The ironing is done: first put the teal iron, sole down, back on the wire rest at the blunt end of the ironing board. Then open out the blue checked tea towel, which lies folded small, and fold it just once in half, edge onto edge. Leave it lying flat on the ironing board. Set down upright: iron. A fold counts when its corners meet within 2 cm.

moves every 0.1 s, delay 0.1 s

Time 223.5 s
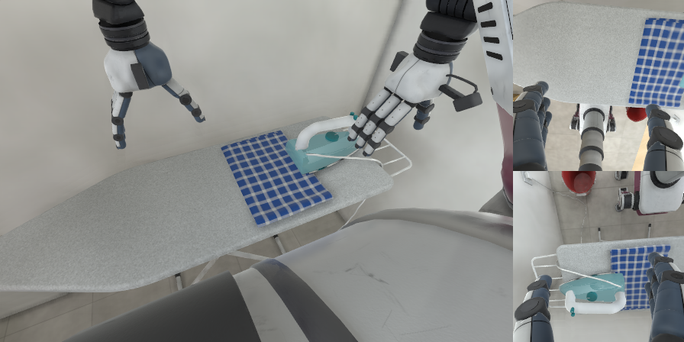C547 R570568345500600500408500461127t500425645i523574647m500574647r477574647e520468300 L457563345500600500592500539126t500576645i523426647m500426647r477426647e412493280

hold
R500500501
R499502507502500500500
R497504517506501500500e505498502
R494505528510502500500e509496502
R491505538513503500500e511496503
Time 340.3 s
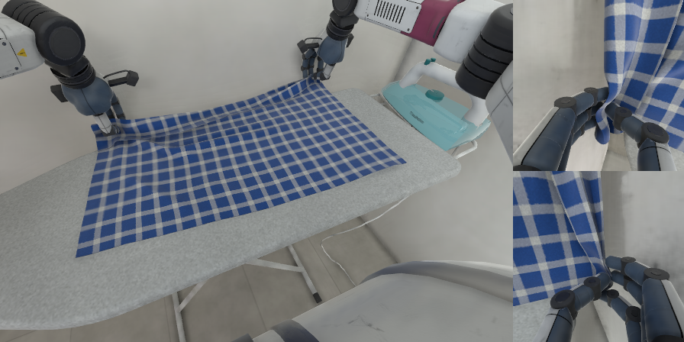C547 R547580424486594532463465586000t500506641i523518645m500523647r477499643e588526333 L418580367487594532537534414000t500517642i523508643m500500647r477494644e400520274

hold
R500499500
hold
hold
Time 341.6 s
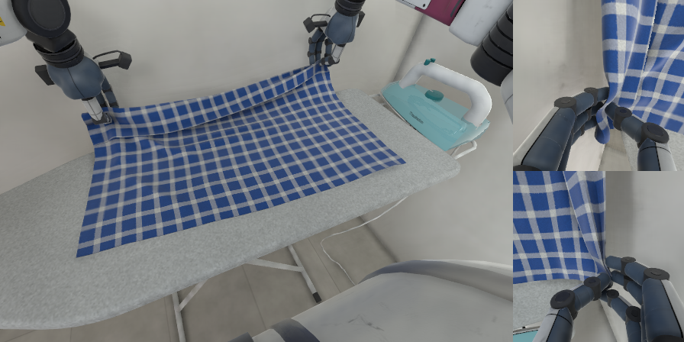C547 R550566418489596527464471589000t500506641i523518645m500523647r477499643e590521332 L419569364488595528537530412000t500517642i523508643m500500647r477494644e400516273

R510473470497501499500 L505476481497501499500
R511474469497501499500 L505477479496501499500
R511473469497501500500e521494488 L506477478496501499500
R511474470497501500500 L506478479497501499500
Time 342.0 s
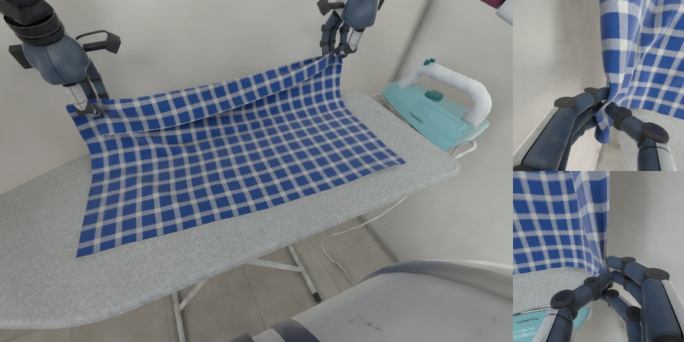C547 R555554405491597524465474590000t500506641i523518645m500523647r477499643e600515326 L421559355490597524536526410000t500517642i523508643m500500647r477494644e397510269

R510478471497501499500 L505482480497502499500
R511491469496501499500 L505492479496502499500
R512504466496501499500 L507502476496501498500
R514512463496501499500 L508507473496501498500
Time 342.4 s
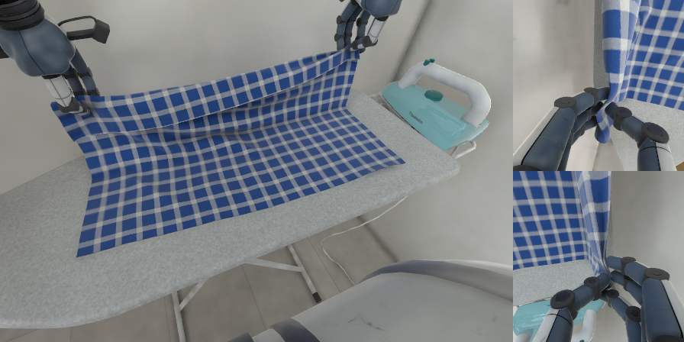C547 R559548392492598520466478591000t500506641i523518645m500523647r477499643e609514321 L424554346491598520534521408000t500517642i523508643m500500647r477494644e394506265

R515513460496501499500 L508507470496501498500
R515513459495501499500e525515481 L508507469495501499500
R514513459495501499500e523515481 L509508470495501499500
R514515460495501499500 L508512474495501498500
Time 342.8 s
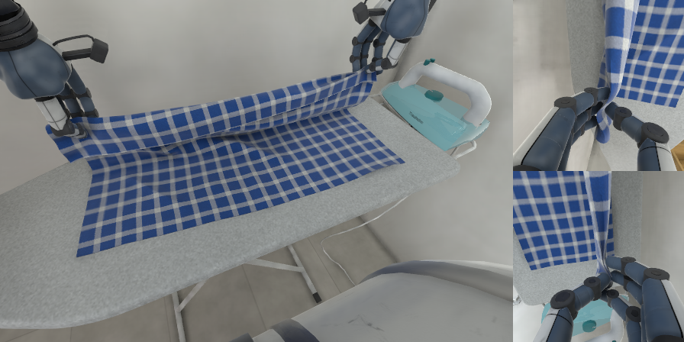C547 R565553375494599516467483593000t500506641i523518645m500523647r477499643e620518312 L427556334493599514533516407000t500517642i523508643m500500647r477494644e389506259

R514515461496501499500 L506514477496501498500
R512518466496501499500 L504518483497501499500
R510522474496501499500 L503520490497500499500
R506526484496500499500 L502521496498500499500
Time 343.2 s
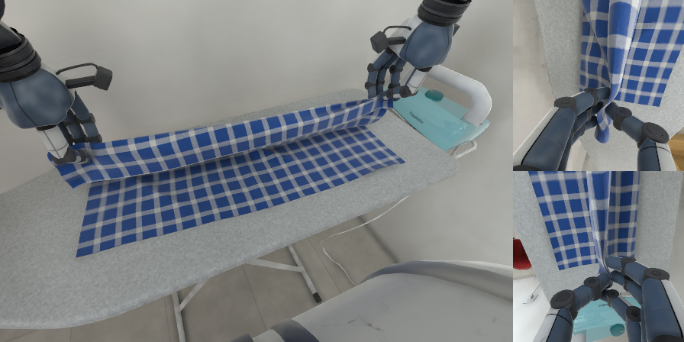C547 R571560360496599511468488594000t500506641i523518645m500523647r477499643e629523303 L430563325495599510532511406000t500517642i523508643m500500647r477494644e385508256

R503527492 L500520498
R501525496 L500518498
R501522498499500500500 L500515499499500500500
R501513499 L500509500
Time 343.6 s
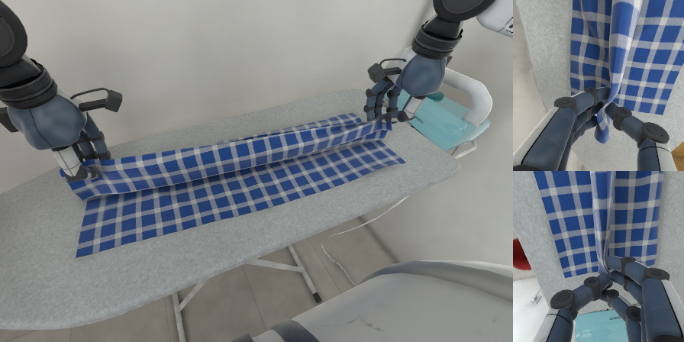C547 R572570356496600509468491594000t500506641i523518645m500523647r477499643e632527299 L430571324496600509532509406000t500517642i523508643m500500647r477494644e384512256

R500505500
hold
hold
hold
R500502501497500499500 L499503501497500498500
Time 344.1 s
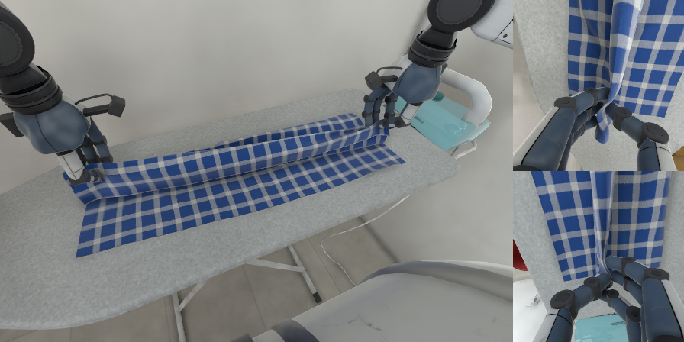C547 R572572356496600508468491594000t500506641i523518645m500523647r477499643e633527299 L430572324496600508532509406000t500517642i523508643m500500647r477494644e384513257

R499505502494500497500 L499505502494500496500
R499508504491500496500 L499508504491500495500
R498509505490500496500 L498510505490501495500
R498509506492500496500 L498510507492501497500
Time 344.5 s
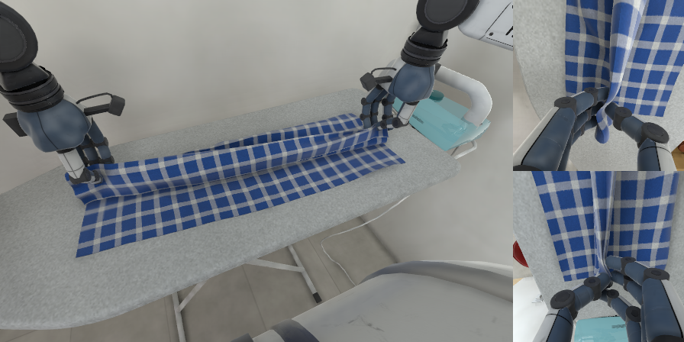C547 R572575357500600498468502595000t500506641i523518645m500523647r477499643e628526305 L430575325501600498532498405000t500517642i523508643m500500647r477494644e386516260

R497508507494500497500 L497509509495500498500
R497508509496500498500 L497509510496500498500
R497508509497500499500 L497509509497500499500
R497509508498500499500 L498508506
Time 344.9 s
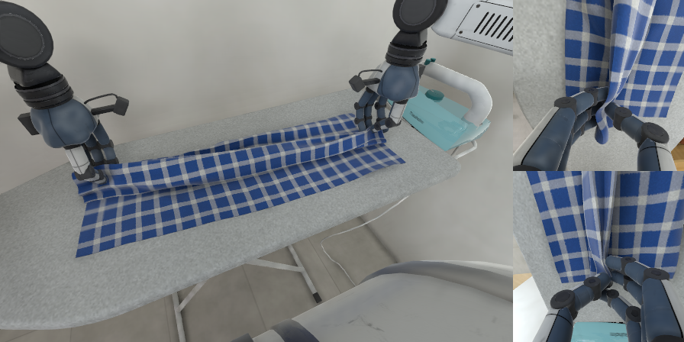C547 R571578360504599490468510594000t500506641i523518645m500523647r477499643e625525309 L429578328505599491532490406000t500517642i523508643m500500647r477494644e388518263

R498508506 L499507501
R501505498 L502505494
R504503490502500501500 L504503488502500501500
R505502486503500501500 L505501485503500501500
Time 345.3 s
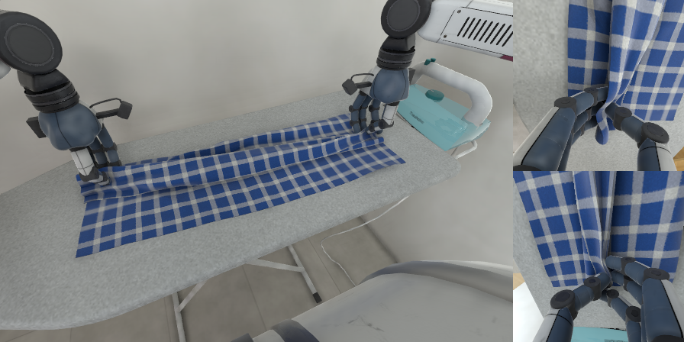C547 R570581361505599488468513594000t500506641i523518645m500523647r477499643e623525311 L429581328505599489532488406000t500517642i523508643m500500647r477494644e389519264

R505501486503500501500 L505502484503500501500
R504501486502500501500 L505502485503500501500
R505501486502500501500 L505501485503500501500
R505501486503500501500 L505501485503500501500
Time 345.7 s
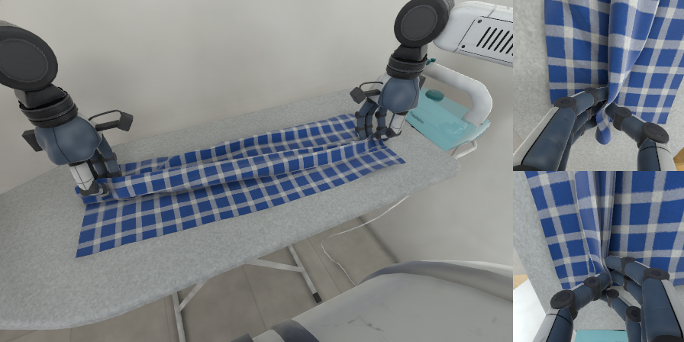C547 R572582356503600492468508594000t500506641i523518645m500523647r477499643e628526305 L431582322503600494532493405000t500517642i523508642m500500647r477494644e385518260

R505502487504500502500 L504501486503500501500
R504502488504500502500 L504501487503500501500
R504501489504500502500 L504501488503500501500
L503501492
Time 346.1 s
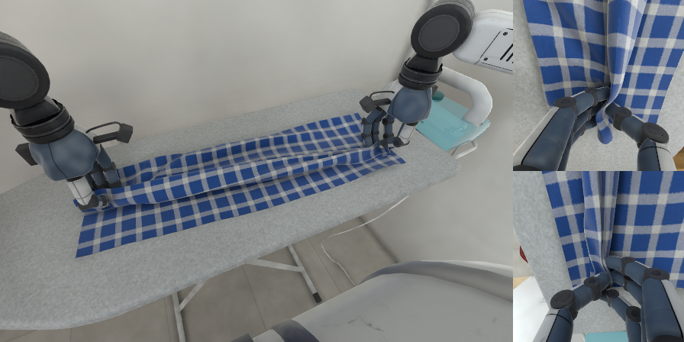C547 R574582350501600498468502595000t500506641i523518645m500523647r477499643e633529299 L433582316501600499532498405000t500517642i523508642m500500647r477494644e382517256

R501500498 Lr500501499
hold
hold
hold
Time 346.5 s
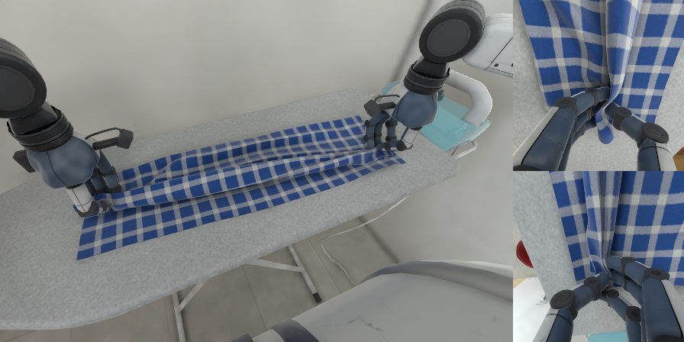C547 R575582349500600500468500595000t500506641i523518645m500523647r477499643e634530296 L434582314501600500532500405000t500517642i523508642m500500647r477495643e381517254

R502494495500501500500 L501494499
R503489490 L501489498
R504485487500501500500 L502485497
R504485487 L502485497500500501500e501497500
